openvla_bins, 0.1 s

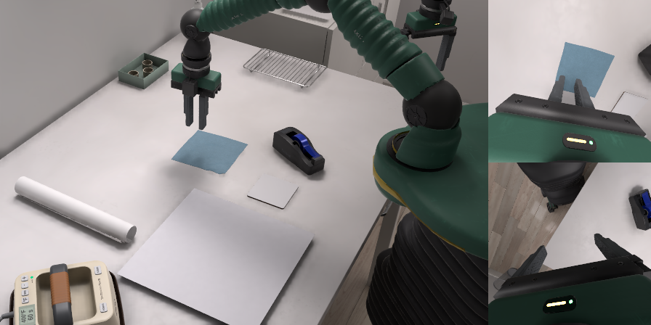R 432 -234 1580, -5 79 62, -94 17 -28, 110. L -119 -101 1584, -5 78 62, 93 26 -26, 24. Base. Camera 991, 5 -79 -62

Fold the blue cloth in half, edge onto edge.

128 128 128 128 128 128 255 128 128 128 127 128 128 55 128 128 128
